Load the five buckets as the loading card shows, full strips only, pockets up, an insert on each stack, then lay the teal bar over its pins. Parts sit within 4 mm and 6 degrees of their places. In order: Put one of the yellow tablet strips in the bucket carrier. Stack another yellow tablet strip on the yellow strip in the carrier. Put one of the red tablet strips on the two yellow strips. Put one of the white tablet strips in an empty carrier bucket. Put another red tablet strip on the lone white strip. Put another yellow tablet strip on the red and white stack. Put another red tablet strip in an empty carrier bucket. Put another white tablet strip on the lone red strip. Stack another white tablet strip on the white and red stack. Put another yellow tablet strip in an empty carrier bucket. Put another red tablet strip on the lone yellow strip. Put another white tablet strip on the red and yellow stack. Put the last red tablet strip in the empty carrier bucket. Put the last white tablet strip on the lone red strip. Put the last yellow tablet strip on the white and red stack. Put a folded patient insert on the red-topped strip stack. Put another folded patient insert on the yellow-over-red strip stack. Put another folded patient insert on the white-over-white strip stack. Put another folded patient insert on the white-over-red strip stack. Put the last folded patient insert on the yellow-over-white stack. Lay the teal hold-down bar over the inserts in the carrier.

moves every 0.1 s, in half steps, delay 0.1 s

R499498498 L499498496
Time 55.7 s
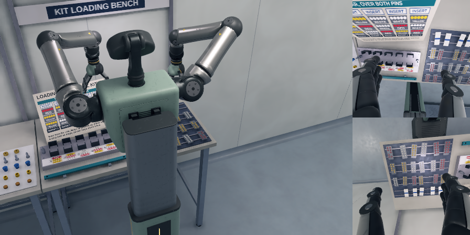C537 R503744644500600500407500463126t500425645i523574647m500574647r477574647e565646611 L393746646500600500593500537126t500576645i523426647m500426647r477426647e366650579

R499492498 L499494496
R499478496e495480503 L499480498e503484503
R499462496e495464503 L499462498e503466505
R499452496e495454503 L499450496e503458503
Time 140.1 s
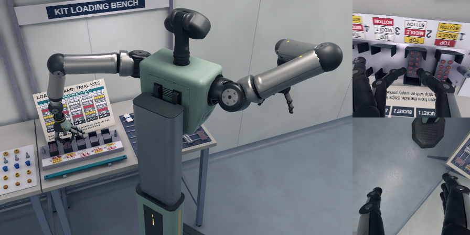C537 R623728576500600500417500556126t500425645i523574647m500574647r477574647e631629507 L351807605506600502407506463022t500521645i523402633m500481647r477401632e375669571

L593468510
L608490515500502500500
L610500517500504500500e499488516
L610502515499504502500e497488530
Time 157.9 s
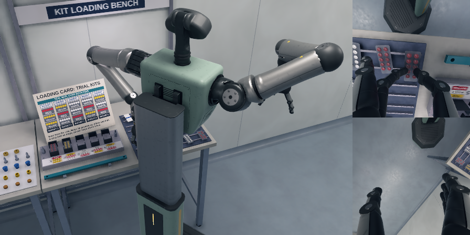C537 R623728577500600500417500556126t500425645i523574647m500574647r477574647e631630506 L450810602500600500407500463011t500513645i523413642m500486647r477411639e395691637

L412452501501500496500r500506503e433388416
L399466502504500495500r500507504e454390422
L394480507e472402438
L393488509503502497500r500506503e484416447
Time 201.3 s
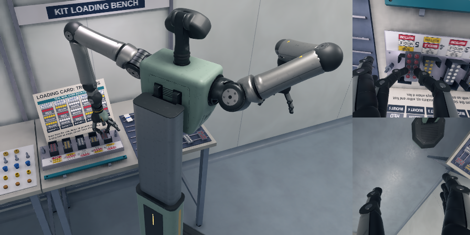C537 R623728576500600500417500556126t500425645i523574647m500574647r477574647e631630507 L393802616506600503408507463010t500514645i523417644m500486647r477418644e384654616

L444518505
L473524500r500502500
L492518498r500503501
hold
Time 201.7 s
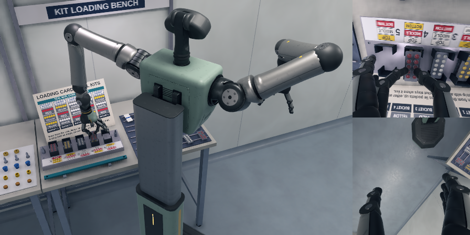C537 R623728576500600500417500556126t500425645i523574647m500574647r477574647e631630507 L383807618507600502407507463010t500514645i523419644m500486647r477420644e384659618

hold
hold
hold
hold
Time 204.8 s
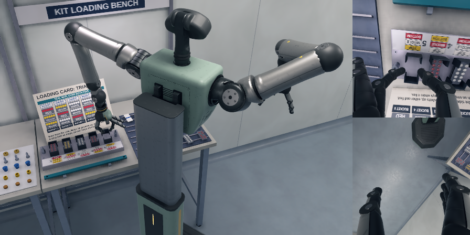C537 R623728577500600500417500556126t500425645i523574647m500574647r477574647e631630507 L410802620505600502408506461026t500523645i523400632m500479647r477397629e384658618

L605498510499498502500i500496497
L606500508499498502500
L600504506i500497497
L602506507498498501500
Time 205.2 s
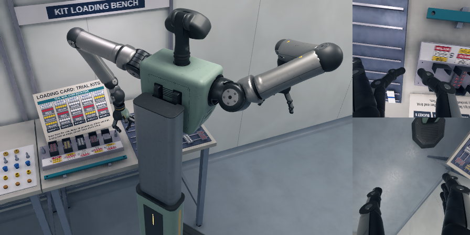C537 R623728576500600500417500556126t500425645i523574647m500574647r477574647e631630507 L433802622504600502408505460026t500523645i523398630m500479647r477397629e386669625

L602508507498496501500
L605508505
L604508507499498502500
L602508509
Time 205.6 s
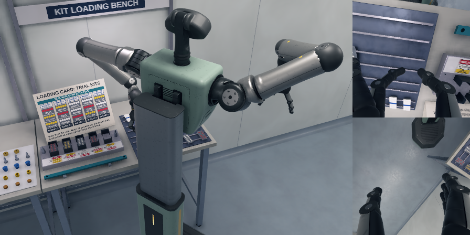C537 R623728576500600500417500556126t500425645i523574647m500574647r477574647e631630507 L456804623503600501409503458026t500523645i523397629m500479647r477397629e395689638

L603508511499498502500
L604510509e604584564
L606510508501498502500
L606508508501498502500
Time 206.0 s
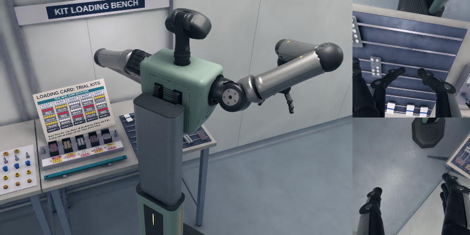C537 R623728576500600500417500556126t500425645i523574647m500574647r477574647e631630506 L479807625502600501410503457026t500523645i523397629m500479647r477397629e417708651

L601506504499496504500e619546543
L605506504e632522547
L607506506499498502500e638496548
L600510508e627490535
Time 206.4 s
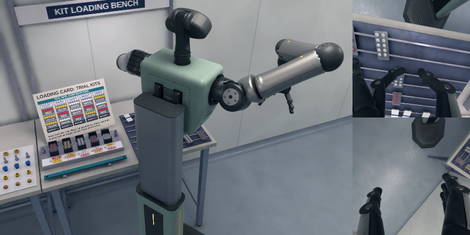C537 R623728576500600500417500556126t500425645i523574647m500574647r477574647e631630506 L503808627501600500411501455026t500523645i523397629m500479647r477397629e445714660

L590516507e602504513
L562520501e565514498
L535520500
L513512498
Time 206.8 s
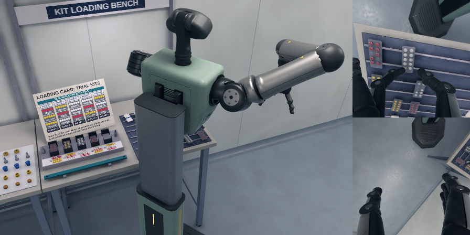C537 R624728576500600500417500556126t500425645i523574647m500574647r477574647e631629506 L520812628500600500411500455026t500523645i523397629m500479647r477397629e461715661

hold
hold
hold
L498500499
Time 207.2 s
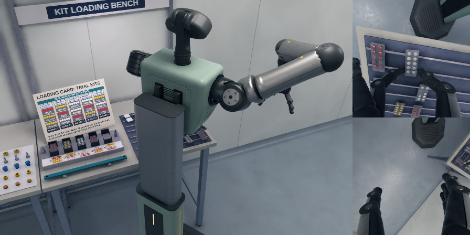C537 R623728576500600500417500556126t500425645i523574647m500574647r477574647e631630506 L521813628500600500411500455026t500523645i523397629m500479647r477397629e461716661

hold
L496500501
hold
hold
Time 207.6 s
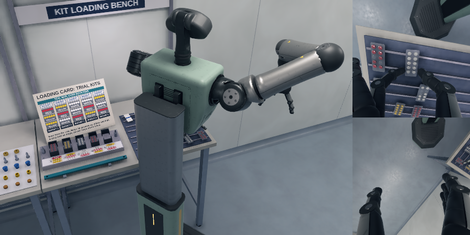C537 R623728576500600500417500556126t500425645i523574647m500574647r477574647e631630506 L521813628500600500411500455026t500523645i523397629m500479647r477397629e461716661

hold
hold
L500514500
L500528500
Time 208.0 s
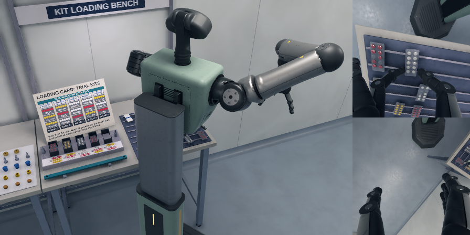C537 R623728576500600500417500556126t500425645i523574647m500574647r477574647e631629506 L521815628500600500411500455026t500523645i523397629m500479647r477397629e461716661

L498530499
L498522501
L498512499
hold
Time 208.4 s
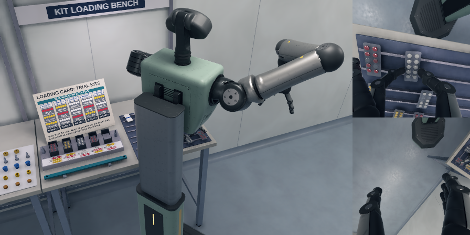C537 R623728576500600500417500556126t500425645i523574647m500574647r477574647e631629506 L521820628500600500411500455026t500523645i523397629m500479647r477397629e461719659

hold
Lt500498500m500502500
Lt500495500m500505500
hold
Lt500495500m500505500
Lt500499500m500501500
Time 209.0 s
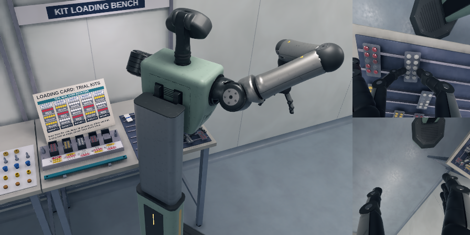C537 R623728576500600500417500556126t500425645i523574647m500574647r477574647e631629506 L521820628500600500411500455019t500519645i523397629m500483647r477397629e461719659

Lt500494498i500502502m500509497r500501501
Lt500493498i500505504m500511496r500503503
Lt500493498i500506505m500511496r500505504
Lt500494498i500506505m500510496r500506505
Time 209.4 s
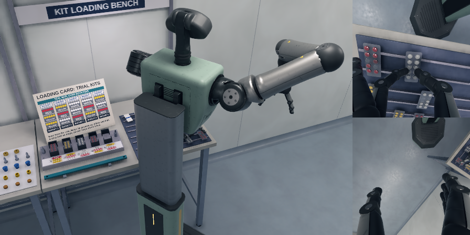C537 R623728576500600500417500556126t500425645i523574647m500574647r477574647e631629506 L521820628500600500411500455011t500516644i523401632m500487646r477400632e461719659

Lt500493498i500506505m500511496r500505504
Lt500492497i500506505m500512495r500506505
Li500507505m500514494r500506504
L498500499t500491496i500504503m500515493
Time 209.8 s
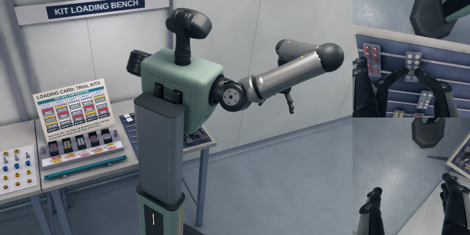C537 R623728576500600500417500556126t500425645i523574647m500574647r477574647e631630506 L521820628500600500411500455011t500515644i523408638m500487646r477407637e461719659

L498498499
Lt500489495i500502501m500517492r500505503
Li500501501m500518492r500507504
Li500502501r500507504
Li500503502r500506503
